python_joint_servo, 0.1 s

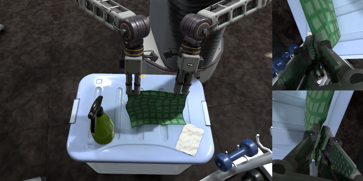R joints 45 65 -46 104 60 -83 -46, 606 -405 594, 31 -7 -95, 93 -20 32, 4. L joints 83 -9 -93 61 66 -69 -28, 636 -228 594, 38 -15 -91, -90 19 -40, 2. Torso joints 14. Camera 1094 -486 1276, -57 11 -81, 17 98 1
right.servo_j([0.782, 1.139, -0.798, 1.823, 1.055, -1.443, -0.807])
right.gripper.move(0.004)
left.servo_j([1.451, -0.152, -1.622, 1.063, 1.152, -1.212, -0.495])
left.gripper.move(0.002)
torso.move(0.014)

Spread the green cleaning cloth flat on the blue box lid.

right.servo_j([0.700, 1.184, -0.813, 1.881, 1.051, -1.386, -0.763])
right.gripper.move(0.006)
left.servo_j([1.403, -0.130, -1.645, 1.125, 1.135, -1.227, -0.453])
left.gripper.move(0.000)
